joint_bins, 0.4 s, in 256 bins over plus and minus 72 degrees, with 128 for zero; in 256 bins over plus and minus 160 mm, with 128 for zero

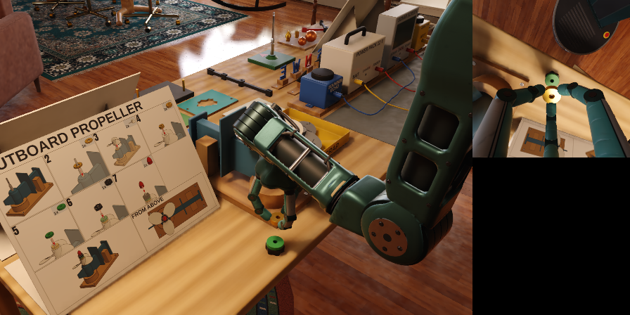R joints -19 -2 107 -41 -99 -101, 375 29 90, 0 0 -100, -37 93 0, 25, tips 0 -21 151, 18 10 151, -19 11 151. Torso joints 798. Base. Camera -204 387 674, 76 -35 -55, -41 -91 0

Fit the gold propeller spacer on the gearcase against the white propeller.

137 135 156 126 112 93 18 128 128 128 128 128 128 128 128 128 128 128 128 128
